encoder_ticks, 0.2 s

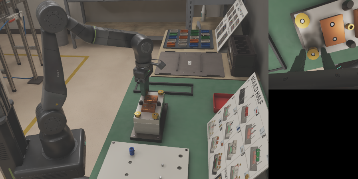R joints -16 20 89 0 71 47, 488 57 95, 0 0 -100, -51 -86 0, 34. Torso joints 354. Camera 349 -964 742, 7 85 -53, 99 -13 -7
1862,2276,3056,2046,2859,2579,34,354

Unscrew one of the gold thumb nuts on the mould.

1861,2276,3055,2046,2861,2922,34,354
